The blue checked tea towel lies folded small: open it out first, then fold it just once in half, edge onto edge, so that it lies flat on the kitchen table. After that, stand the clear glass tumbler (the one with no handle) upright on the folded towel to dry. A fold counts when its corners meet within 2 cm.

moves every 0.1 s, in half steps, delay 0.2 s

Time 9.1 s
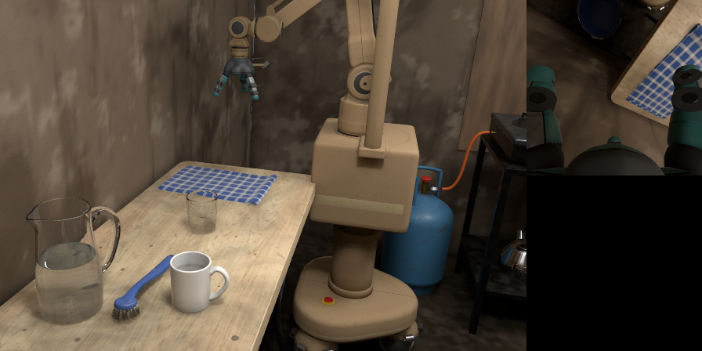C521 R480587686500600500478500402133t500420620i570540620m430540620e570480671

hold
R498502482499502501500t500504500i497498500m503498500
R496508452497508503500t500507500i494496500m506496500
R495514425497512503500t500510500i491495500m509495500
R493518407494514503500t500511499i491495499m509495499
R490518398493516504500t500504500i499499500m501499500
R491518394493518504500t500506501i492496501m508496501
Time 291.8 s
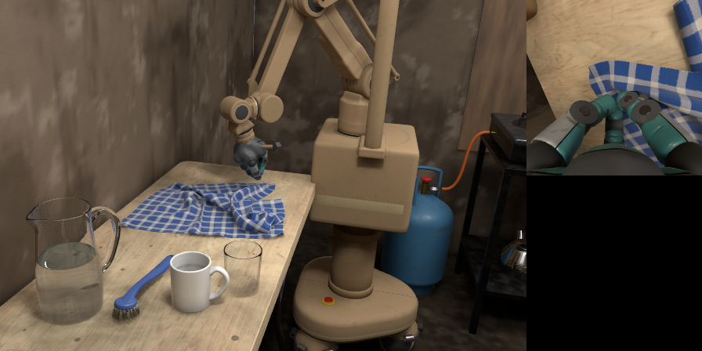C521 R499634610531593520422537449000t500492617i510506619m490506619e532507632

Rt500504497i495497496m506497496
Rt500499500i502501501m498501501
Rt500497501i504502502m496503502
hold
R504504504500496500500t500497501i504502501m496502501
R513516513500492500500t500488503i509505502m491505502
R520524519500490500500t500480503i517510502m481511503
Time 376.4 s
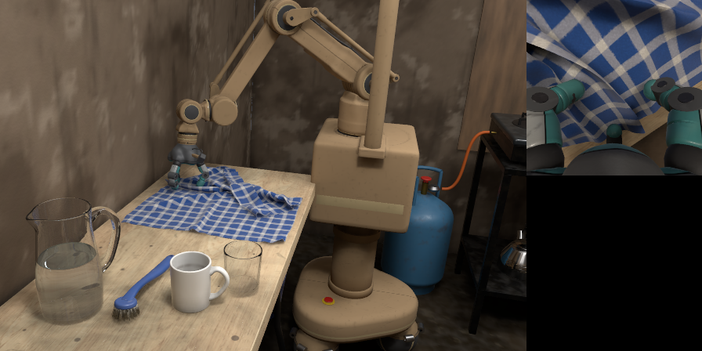C521 R443643607493598483401492490075t500452619i542524619m458524619e514520642

R500508500
R500500500
hold
hold
hold
hold
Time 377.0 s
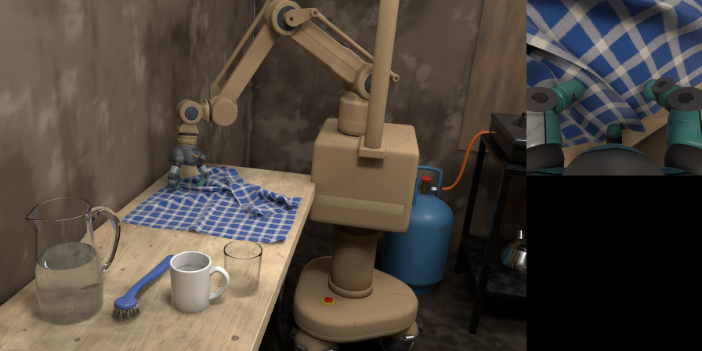C521 R443644607493598484401492490075t500452619i542524619m458524619e514521642

hold
R501500501500498500500m499500501
R503500514500494500500
R502502527500492500500
R501504534500490500500
R501504534500488500500
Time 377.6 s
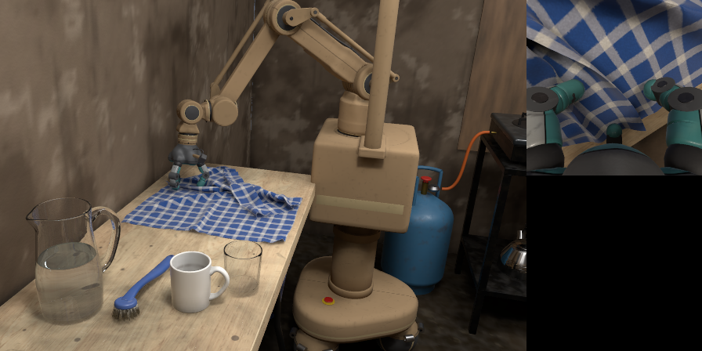C521 R443644609494598484401491488075t500452619i542524619m459524620e514521642

R501506537500488500500
R501506537500490500500m497502501
R501508537500490500500
R501508537500488500500m496502501
R501508537500488500500
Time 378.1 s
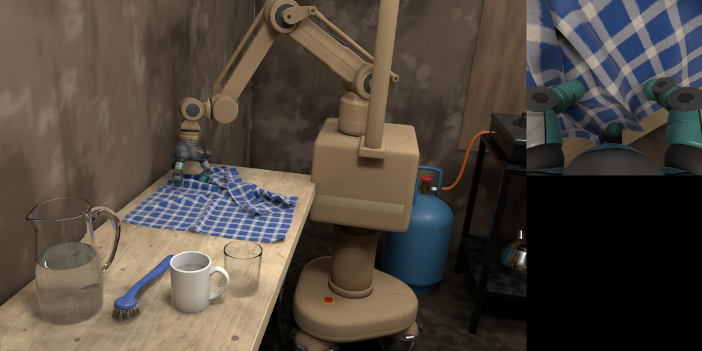C521 R443644618495598483403491478074t500452619i542524619m460523619e513520646

R499508533500490500500m495503501
R499508521t500498501
Rm494503501
Rm494504501
Rt500497501
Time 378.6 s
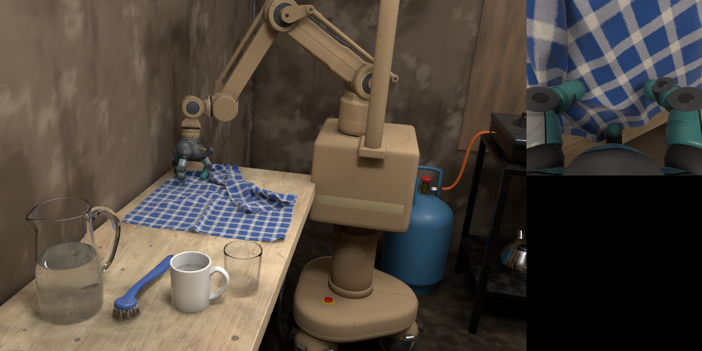C521 R444644625496599484405492471073t500453619i542524619m460523619e513519650

Rm494504501
R499508501497498500500
R499504501t500500501i499499501m499501501
R499480501499496501500t500505500i496498500m504498500
R501454501501492501500t500509500i493496500m508496500
R510442507501488501500t500506500i491495500m509495500
R517448514503482503500t500506500i495497500m505497500
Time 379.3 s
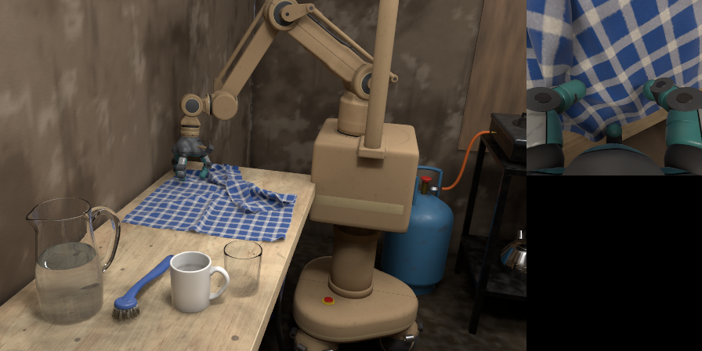C521 R443641625496599483405491469071t500455620i540523620m460523620e513518651

R523466525504476501500t500504500i495497500m504497500
R529478531506470503500t500506498i495497498m505497498
R534488533506468503500t500512496i486492494m514492494
R537490536506466503500t500502499i498499499m502499499
R539492538507466501500t500497501i502501501m498501501
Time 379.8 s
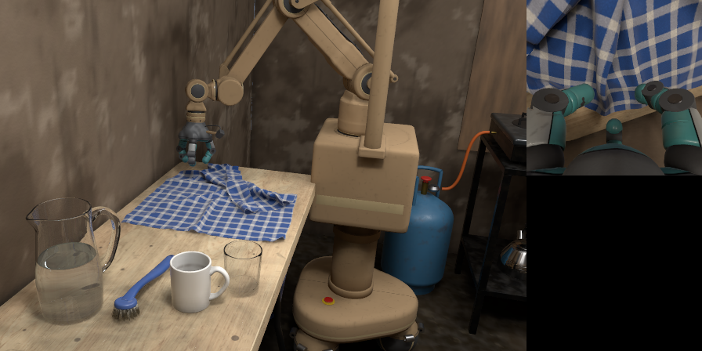C521 R450631632498599487415491448047t500466618i530517618m470517618e521507654

R536494538507468501500
R536496538507468501500
R533498538507468501500i502501501m498501501
R533502538507470501500
R530504538506470500500
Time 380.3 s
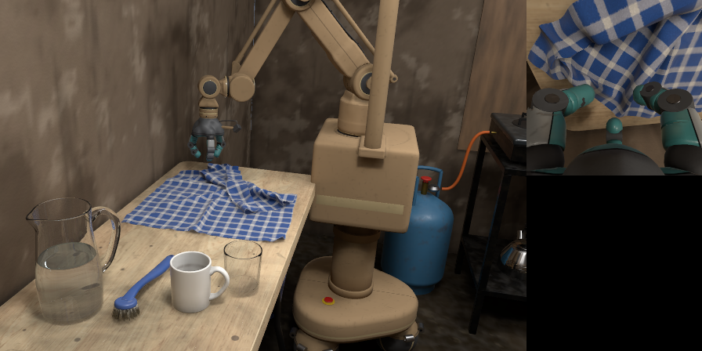C521 R459630641499600492435493424051t500463619i531518619m469518619e526503658

R530506538506470500500
R529506539506470500500
R529506536506472500500
R526506536506472500500
R523506531504476499500
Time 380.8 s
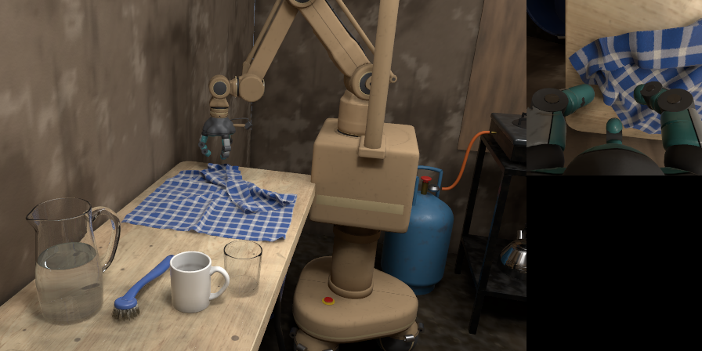C521 R466631650500600496455497411052t500463619i531518619m469518619e527501660

R519504524504482499500
R510502513
hold
R500500500500500500500
hold
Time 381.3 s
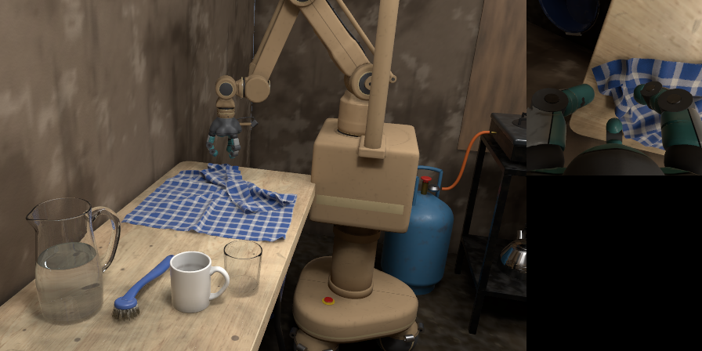C521 R471633656501600499470500405052t500463619i531518619m469518619e527500662

R500502500500498500500t500501500i499499500m501499500
R504510501500490500500t500504500i497498500m503498500
R510522501499484501500t500504499i494497498m506497498
R511534503497484500500t500501500i499500500m501500500
R510540501497486500500t500501500i499500500m501500500
R504542501t500506498i493496497m507496497
R503536500t500500501i500500501m500500501
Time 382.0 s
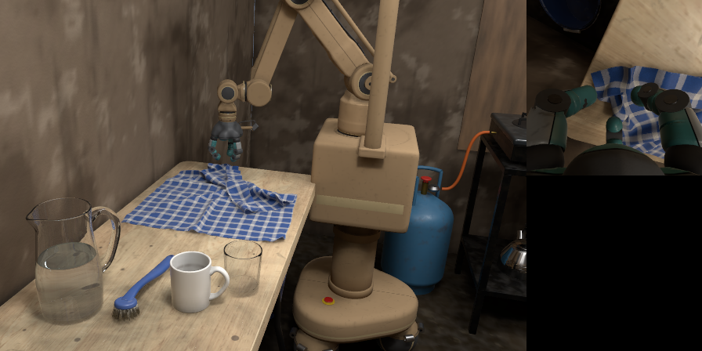C521 R473638657501600498480498402045t500466619i528516619m472516619e523505663

R500522500t500502499i497498499m503498499
R500508500t500498501i503501501m497502501
Ri502501501m498501501
Rt500499501
hold
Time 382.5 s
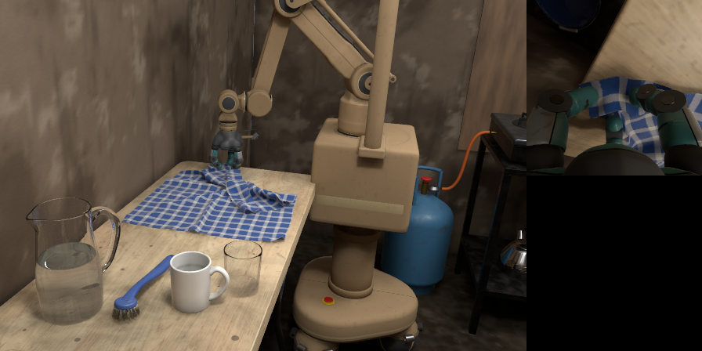C521 R473644657501600498482498402041t500468619i526515619m474515619e519509662

R500502500
hold
R500504500
R501506499
R500500500
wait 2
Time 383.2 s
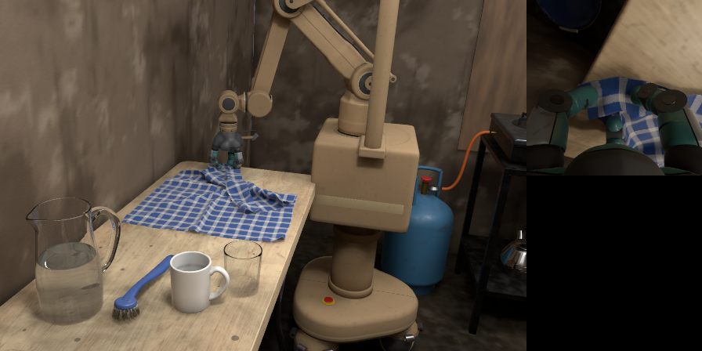C521 R473645657501600498482498402044t500468619i528516619m472516619e518509662

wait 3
Rt500501500i499500500m501500500
R501500499t500504500i496498500m504498500
Rt500508500i493496500m507496500
Rt500510500i493496500m507496500
Rt500506497i492495496m508496496
Rt500512493i483490489m517490489
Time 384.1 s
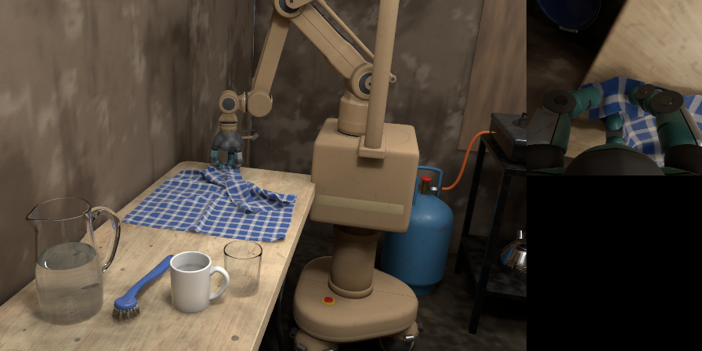C521 R473645657501600498482498402032t500474620i523513620m477513620e519509662

Rt500517488i478487481m522487481
Rt500514491i482490485m518490485
Rt500508495i490494491m510494491
Rt500506496i491495492m509495493
Ri491495492m508495493
Rt500505497i492495493m508495494
Rt500507496i490494491m509495492
R500498500t500507495m510494491
R500496500t500508495i489494490
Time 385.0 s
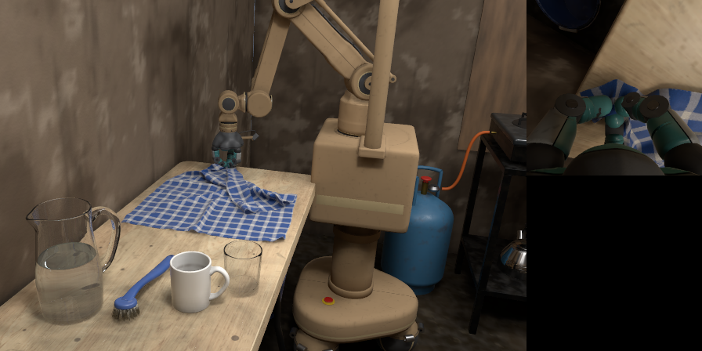C521 R473645657501600498482498402005t500486614i511506613m490506613e519509662

hold
R499494499
R497486494t500508494i488493489m511494490
R493474487
R490464482
R487454476
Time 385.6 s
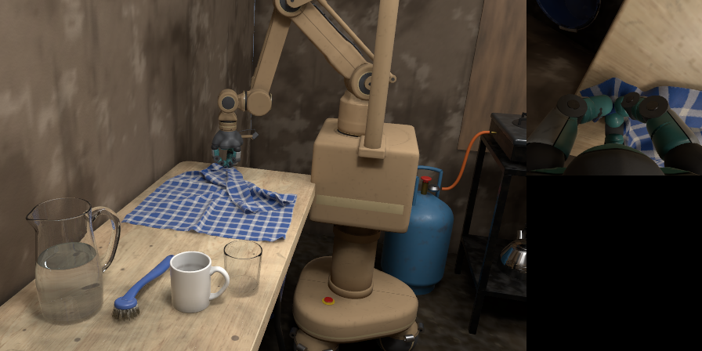C521 R473643656501600498482498402004t500486615i510506614m490506613e521507662

R487448473t500508494
R485448472
R487450473i488493488m512493489
R490464482
hold
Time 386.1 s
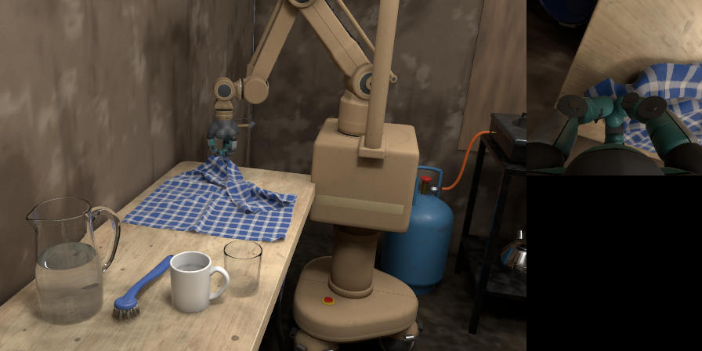C521 R469632650501600498482498402003t500487614i510506614m490506613e528501660

R499496499
hold
hold
R493482487
R483462472501502501500
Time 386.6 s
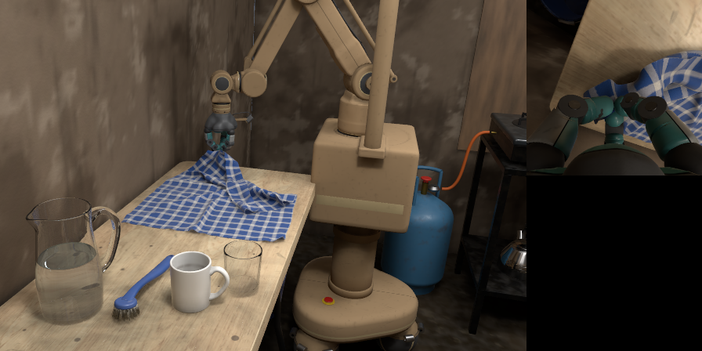C521 R468627648501600498482498402003t500487614i510506614m490506613e531498659

R478448462
R475444457501504501500
R475442457
R477444458501504501500
R481454468
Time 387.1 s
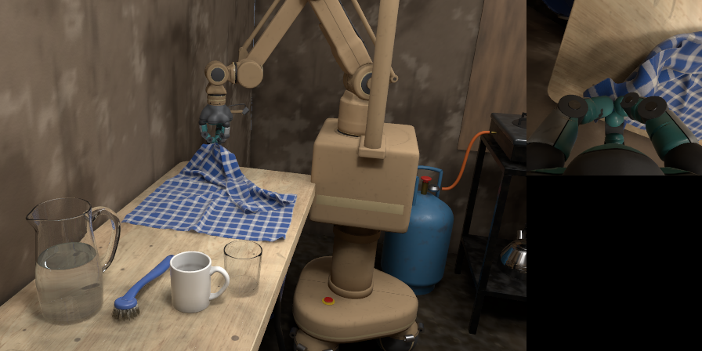C521 R464617641500600499480499402003t500487614i510506614m490506613e536495657

R485468475500502500500
R493484487
R497494494
R500498500
hold
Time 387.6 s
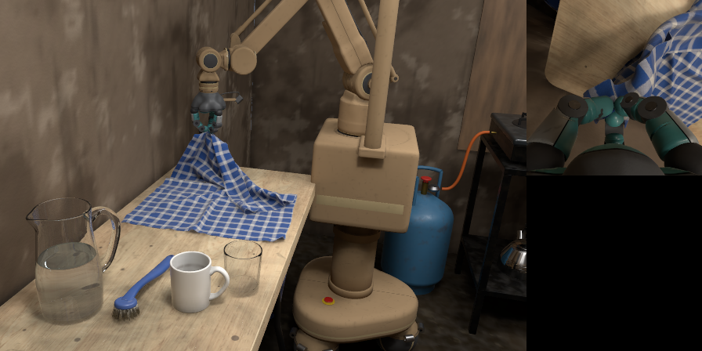C521 R459607633500600500478500402003t500487614i510506614m490506613e540493655

hold
hold
hold
hold
hold
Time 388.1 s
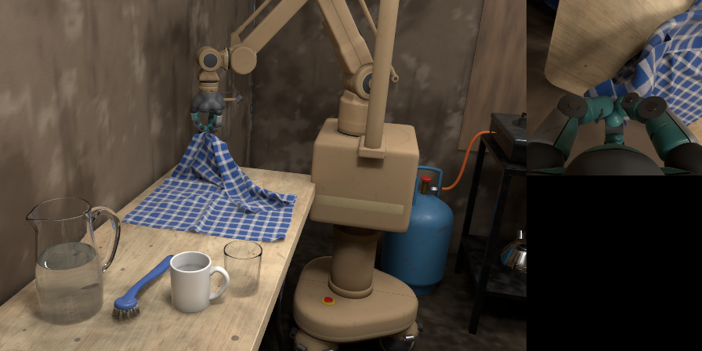C521 R459607633500600500478500402003t500487614i510506614m490506613e540493655

hold
hold
hold
hold
R483484486500506500500
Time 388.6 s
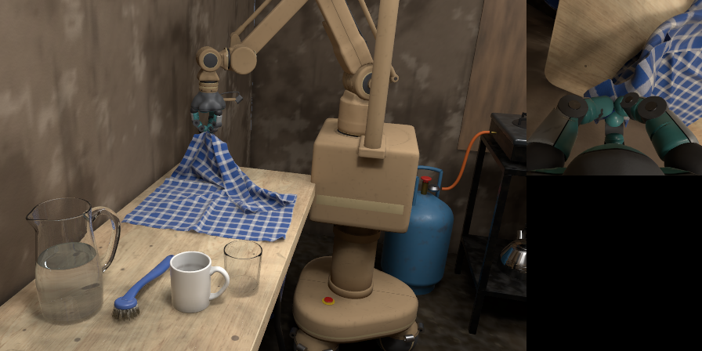C521 R459607633500600500478500402003t500487614i510506614m490506613e540493655

R466466472500514500500
R456456462500518500500
R453452460500520500500
R450452460500520500500
R450454460500520500500
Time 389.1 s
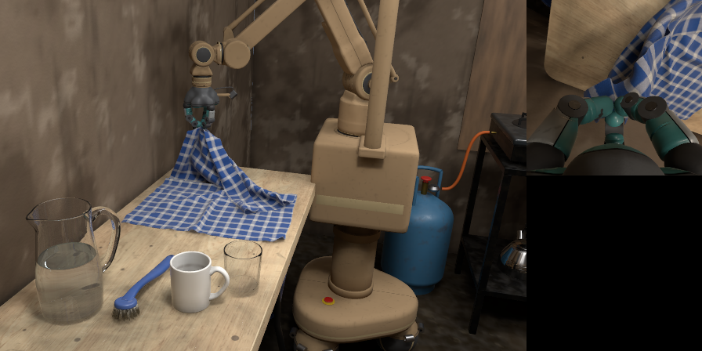C521 R453601628500600500470500404003t500487614i510506614m490506613e539493654

R460462467499516501500
R471470475499512501500
R484482488
hold
hold
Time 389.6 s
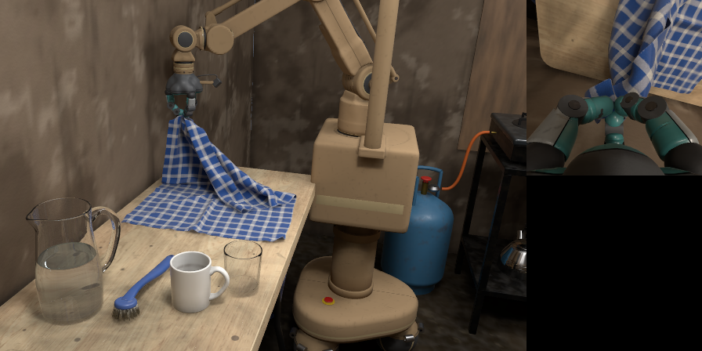C521 R442591619500600500456500410003t500487614i510506614m490506613e535496651

hold
hold
hold
hold
hold
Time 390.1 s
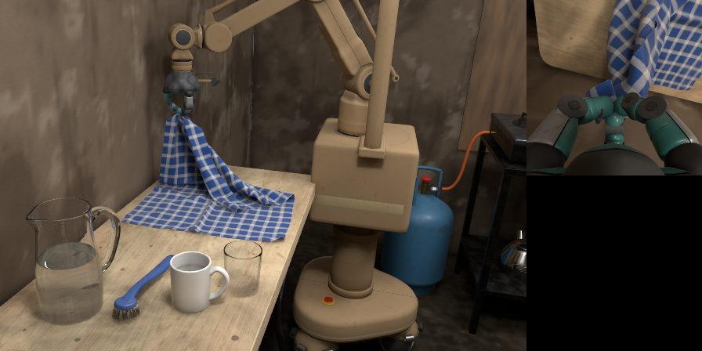C521 R441590618500600500455500411003t500487614i510506614m490506613e535496651

hold
hold
hold
hold
hold
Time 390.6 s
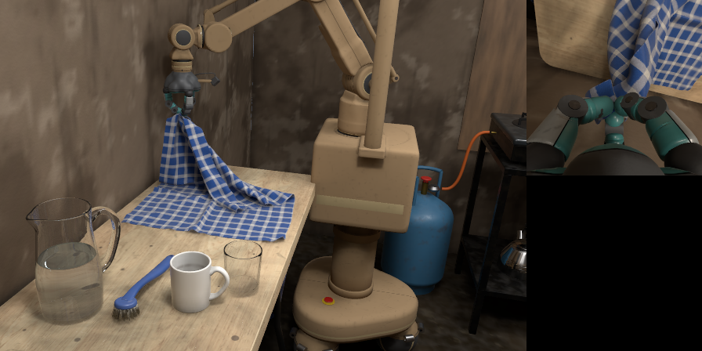C521 R441590618500600500455500411003t500487614i510506614m490506613e535496651

R500504500
R497522497500506500500
R491542492500510500500
R487552479500512500500
R485550466500514500500
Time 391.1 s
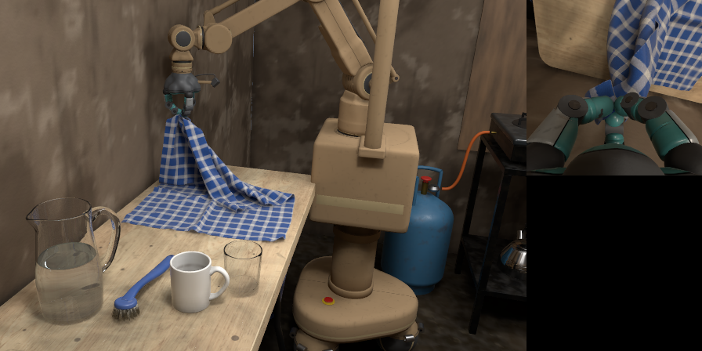C521 R441592618500600500454500411003t500488614i510506614m490506613e534497651

R485540449500516500500
R482532438500516500500
R479532432500516500500t500507495
R481536434500516500500
R482540438499516501500
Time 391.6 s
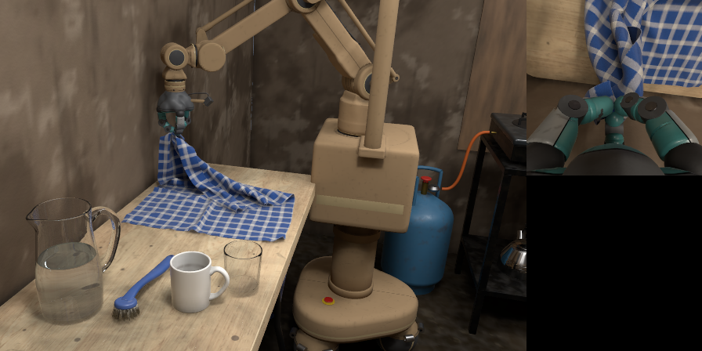C521 R437604608500600500443500418003t500488614i510506614m490506613e526505644

R484542442499514501500
R485544446500514500500
R485546446500514500500
R485546446499514501500
R486546448499514501500
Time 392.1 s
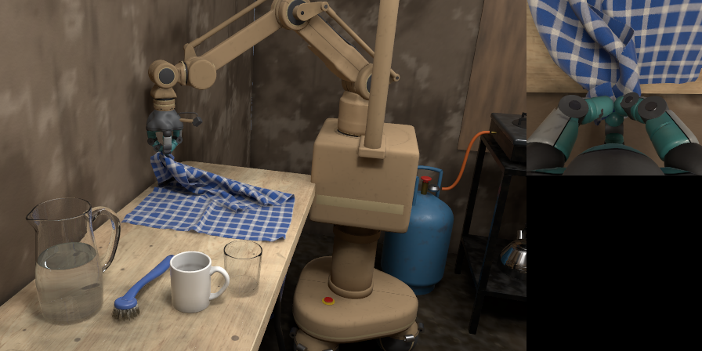C521 R432616591500600500431500428003t500488614i510506614m490506614e518520634

R487542454500514500500
R488538458500512500500
R489536459500512500500
R490534462499512501500
R491530463499510501500
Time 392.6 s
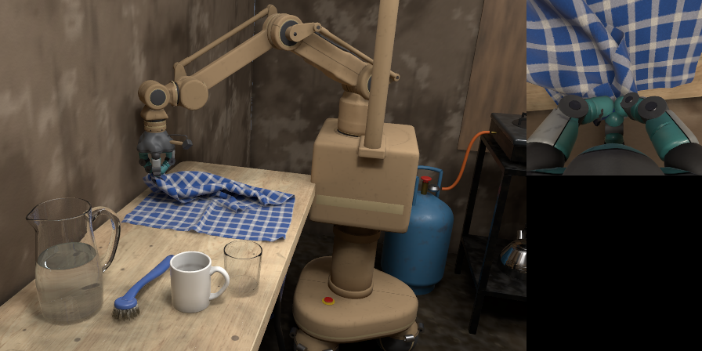C521 R428627578500600500423500436003t500488614i510506614m490506614e513534626

R492526468500508500500
R495516482
hold
R500498500499500501500
R500498500
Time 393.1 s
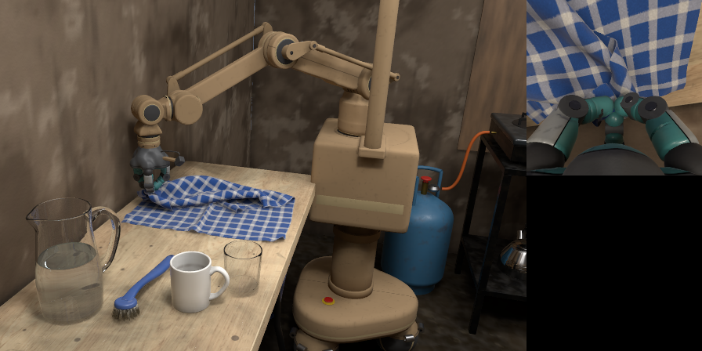C521 R426634570500600501419501442003t500488614i510506614m490506614e512543623

hold
hold
hold
R498504487499500501500
R497508472497500503500
R497512463496500504500
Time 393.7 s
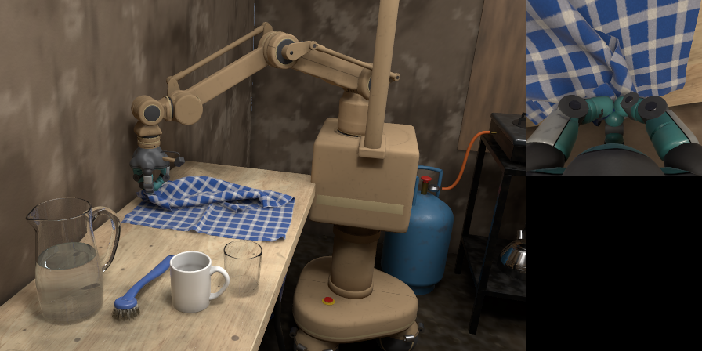C521 R426634570500600500419500442003t500488614i510506614m490506614e512543623

R495510465497500506500
R495510465497500506500
R495512465
R495512468497500503500
R495510470496500504500
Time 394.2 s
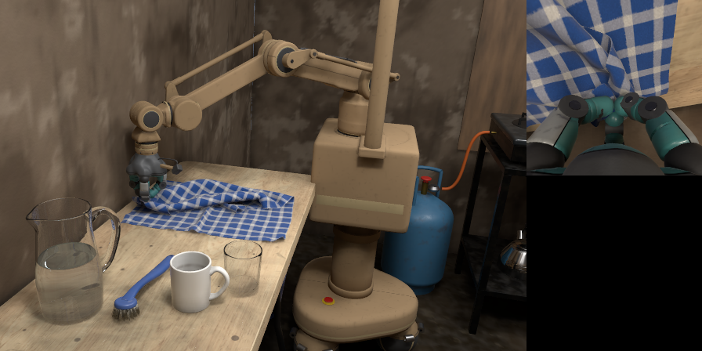C521 R425636562496600498419496442003t500488614i510506614m490506614e512549620

R498504482
hold
hold
hold
R509484522500496500500
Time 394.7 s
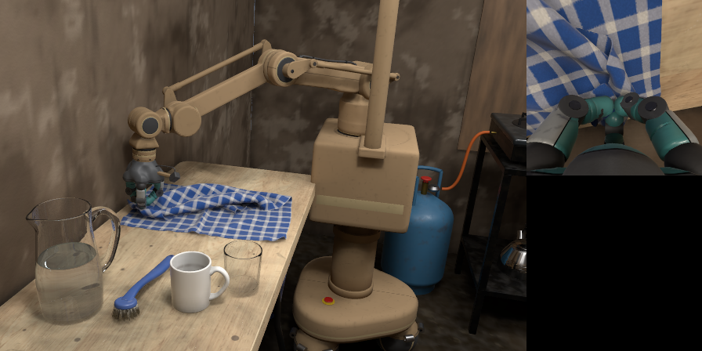C521 R424639556494600496419493442003t500488614i510506614m490506614e512555617

R516468546501492499500
R522456563501490499500
R525456566501490499500
R525458569503488500500
R527462573503488500500
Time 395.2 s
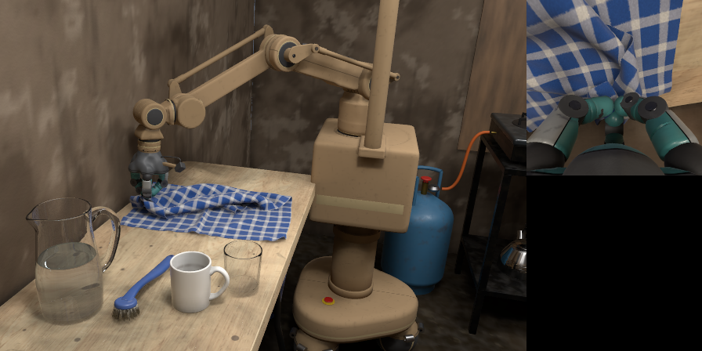C521 R427632566495600496422493438003t500488614i510506614m490506614e514537623

R528466580503488497500
R530470587503488497500
R531474591503486497500
R531476594501486499500
R530482596501486499500
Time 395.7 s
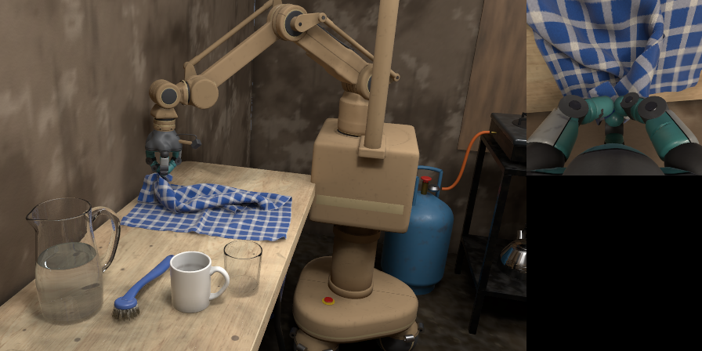C521 R434623586496600497429495430003t500488614i510506614m490506614e519519633

R530488596503486497500
R530494596503486497500
R531498597503488497500
R530502599504488499500
R528504594504486499500
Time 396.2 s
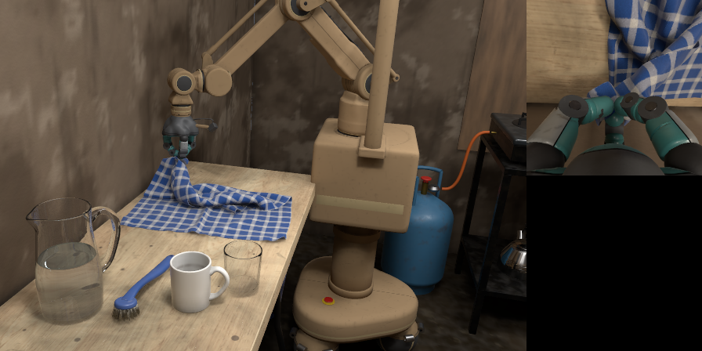C521 R443620611498600497439496421003t500488614i510506614m490506614e524507645

R527508587501486499500
R525510583501488499500
R525514580503490497500
R524514576503490497500
R519514563501492499500
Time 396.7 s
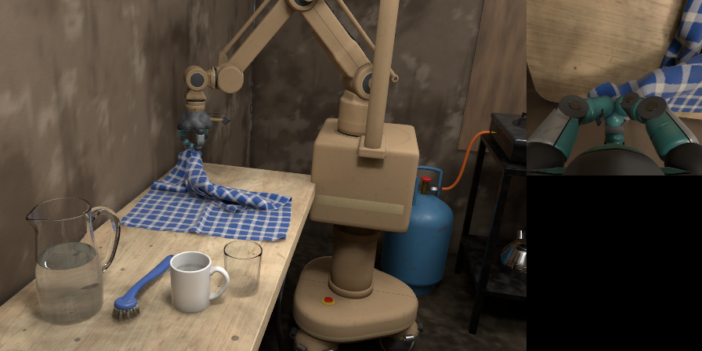C521 R450622635499600499448498414003t500488614i510506614m490506614e526502655

R516510549501492499500
R509506528
hold
hold
hold
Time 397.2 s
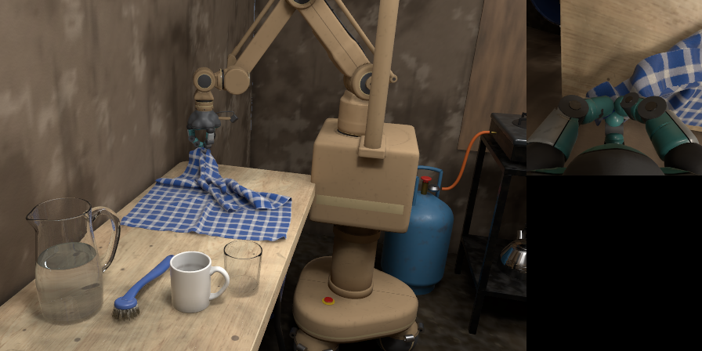C521 R454625647500600499454499411003t500488614i510506614m490506614e526502659

hold
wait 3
R490488476500504500500
R479478449500508500500
R475472431500512500500
R472470425500514500500
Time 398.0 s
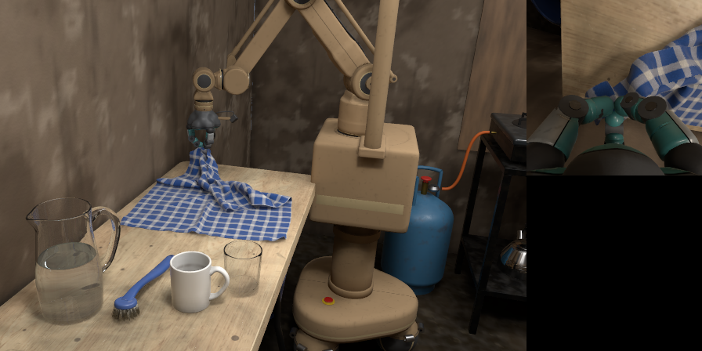C521 R452624644500600500452500412003t500488614i510506614m490506614e526502657

R471470424500514500500
R471476421499512501500
R469484420499512501500
R470488418499512501500
R470494418500514500500
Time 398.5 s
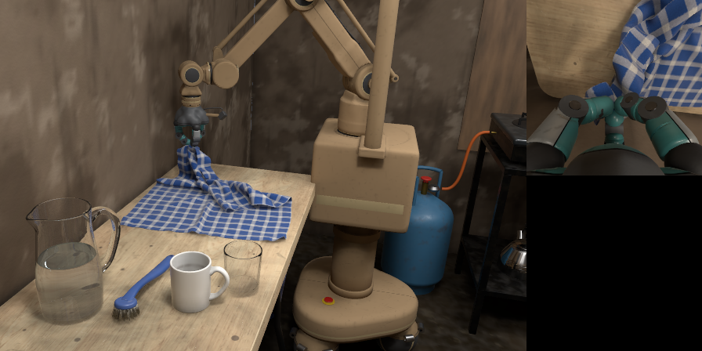C521 R445617624500600500442500418003t500488614i510506614m490506614e526504649

R473498418500514500500
R476508424499512501500
R479518427499512501500
R482526432499512501500
R483530434499510501500
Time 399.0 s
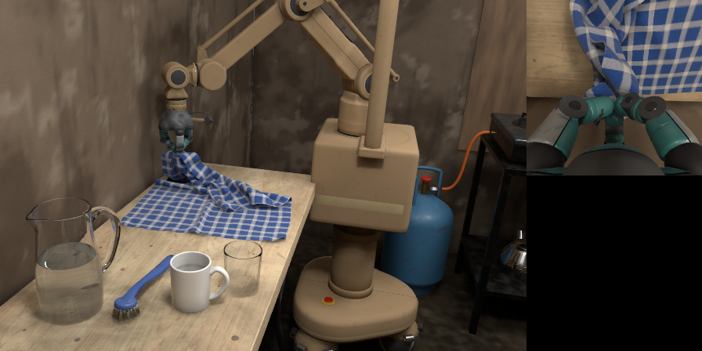C521 R438616605500600500434501425003t500488614i510506614m490506614e522511641

R486532437499510501500
R486534439500510500500
R489532445500510500500
R489530451500510500500
R491528452499508501500
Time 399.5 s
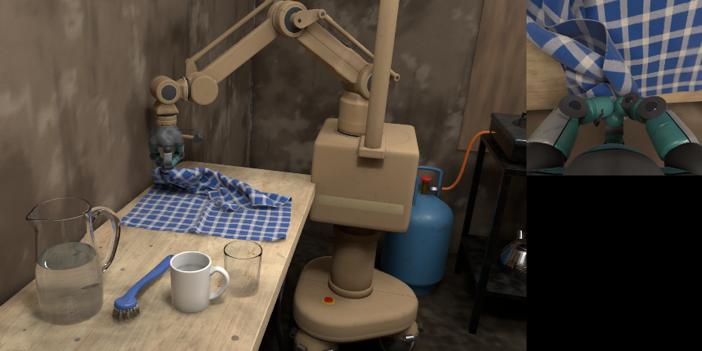C521 R434624588500600500427500432003t500488614i510506614m490506614e517523632

R491530455499508501500
R492528459499508501500
R494522466500506500500
R497512480
R498504493
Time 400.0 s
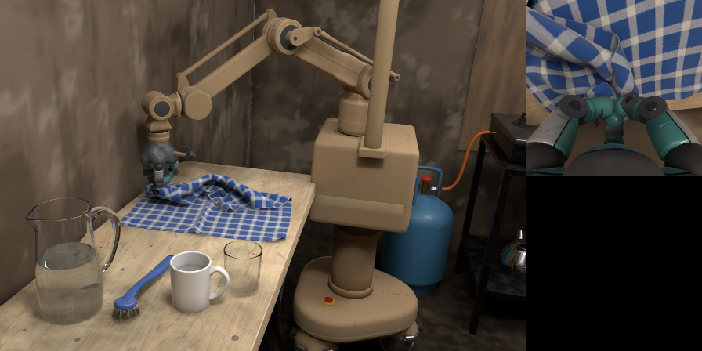C521 R431632576500600500421500438003t500488614i510506614m490506614e514534625

hold
hold
R498506487499496501500
R497512475499492501500
R495518468500490500500
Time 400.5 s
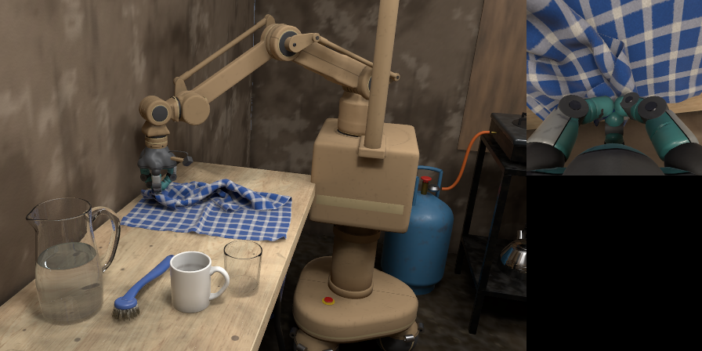C521 R430634573500600500421500439003t500488614i510506614m490506614e514538624

R494516469500490500500
R494516469500492500500
R495514473500492500500
R497510483
hold
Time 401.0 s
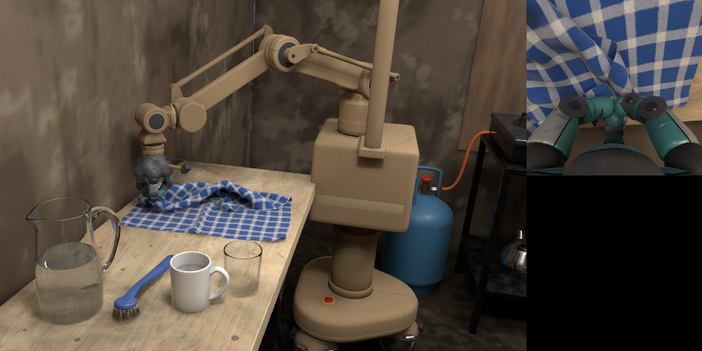C521 R429638565500600500425500433003t500488614i510506614m490506614e513546620

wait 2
Rt500505496i490494490m510494491
Rt500498500i498499497m501499498
Rt500488505i509505504m491505505
Rt500485506i513508506m487508506
Rt500486505i514508506m485509506
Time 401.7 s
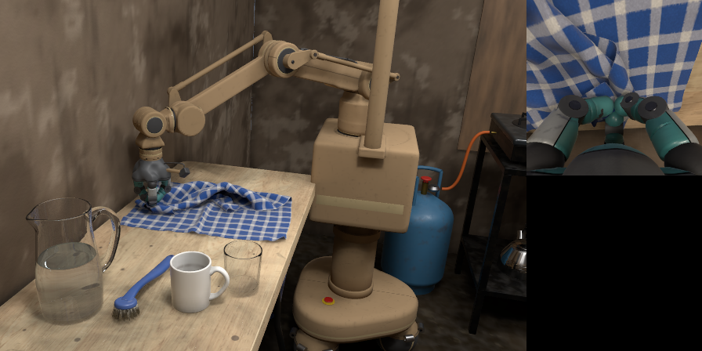C521 R428640563500600500427500432005t500487614i511506614m489506614e512549619

Rt500493502i509505503m491505503
hold
hold
hold
hold
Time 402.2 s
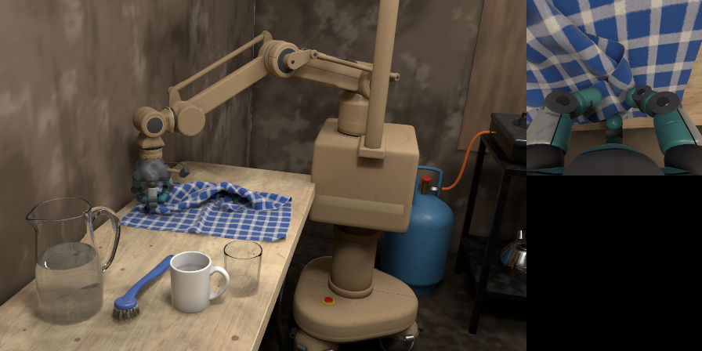C521 R428640563500600500427500432034t500472620i524514619m476514619e512549619

R501478501
R506456506
R522452521
R536464535
R537474539
R533480535
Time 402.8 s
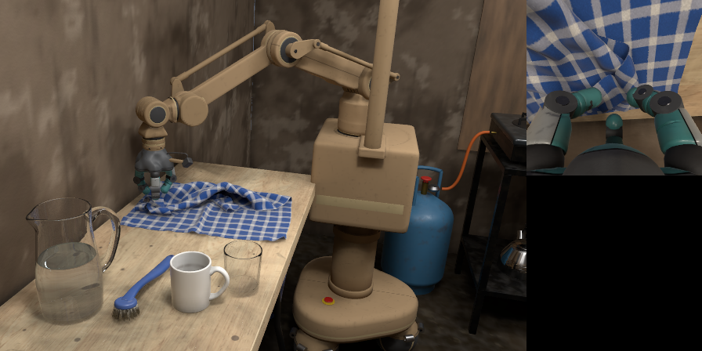C521 R432632567499600500427500432035t500472620i524514619m476514620e515537622

R520488519
R507496507
hold
hold
R502500507500490500500t500502500i499499500m501499500
